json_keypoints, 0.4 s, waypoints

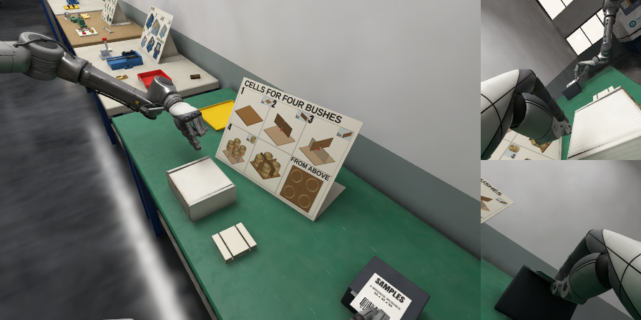R 539 -576 80, 86 -10 -50, 50 -5 87, 0, tips 17 44 135, 17 60 136, 7 47 80, -11 43 71. L 637 16 133, -5 -57 -82, 7 82 -57, 0, tips 17 -43 135, 18 -53 135, 7 -47 75, -11 -44 67. Base. Camera 225 -533 624, 58 52 -63, 67 -74 0
{"right": {"points": [435.4, -564.0, 139.6, 533.8, -575.1, 71.1, 543.7, -576.2, 88.4], "thumb": [17.3, 43.6, 134.5], "index": [17.3, 59.9, 135.8], "middle": [6.8, 47.0, 79.7], "ring": [-10.6, 43.2, 71.2]}, "left": {"points": [643.1, 84.4, 231.2, 637.7, 24.1, 127.1, 636.2, 7.8, 138.6], "thumb": [17.2, -42.8, 134.6], "index": [18.2, -53.4, 135.1], "middle": [6.9, -47.3, 75.3], "ring": [-10.6, -44.5, 66.8]}, "base": [0.0, 0.0, 0.000]}

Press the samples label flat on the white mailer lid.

{"right": {"points": [435.3, -563.7, 140.1, 533.4, -574.9, 71.3, 543.6, -576.0, 89.1], "thumb": [18.6, 55.8, 129.7], "index": [19.5, 48.0, 131.1], "middle": [6.8, 47.2, 74.1], "ring": [-10.6, 43.7, 66.0]}, "left": {"points": [643.4, 84.2, 231.0, 638.0, 23.9, 126.9, 636.6, 7.6, 138.3], "thumb": [18.8, -58.6, 129.0], "index": [20.9, -40.4, 129.5], "middle": [6.9, -47.3, 71.8], "ring": [-10.6, -44.8, 63.3]}, "base": [-0.1, -0.1, 0.000]}
